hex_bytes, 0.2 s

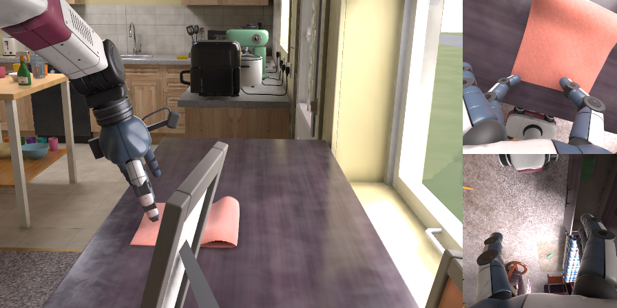R -747 153 184, 0 100 0, 100 0 -4, 126, tips 0 -75 145, 23 74 147, 0 74 147, -23 74 147. L -133 304 760, 31 95 5, 22 -1 -98, 66, tips 0 43 145, 23 -102 129, 0 -41 147, -23 -102 129. Camera 1382, 0 28 96, 100 -1 0

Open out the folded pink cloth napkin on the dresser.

8008008008008008000008008008008008008008008008008008008007F47FE82C800800800792800800800800800800800800800800800800
